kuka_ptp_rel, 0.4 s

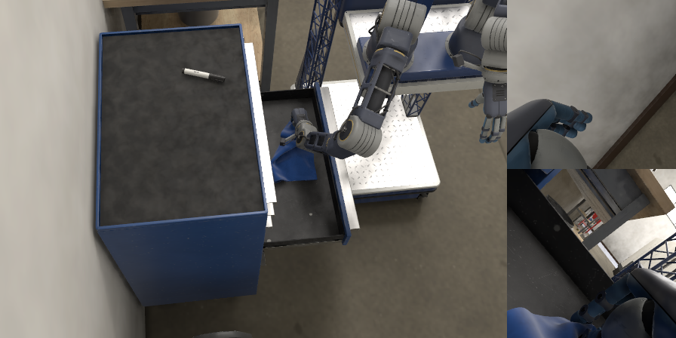R joints 25 107 -27 100 -3 27 152, 170 -393 33, -40 0 -92, -92 0 40, 0, tips 2 28 104, 18 36 103, 8 44 108, -12 40 103. L joints -33 3 0 108 -29 41 50, 617 -73 663, 0 0 -100, -100 0 0, 81, tips 13 10 103, 18 -89 104, 3 -89 105, -11 -90 102. Torso joints 604. Camera 1254 -731 1745, -46 8 -88, 12 99 3

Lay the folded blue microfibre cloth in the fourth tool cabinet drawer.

R: PTP_REL {A1 2.37, A2 0.68, A3 -0.36, A4 3.18, A5 0.17, A6 -7.61, A7 -1.33}
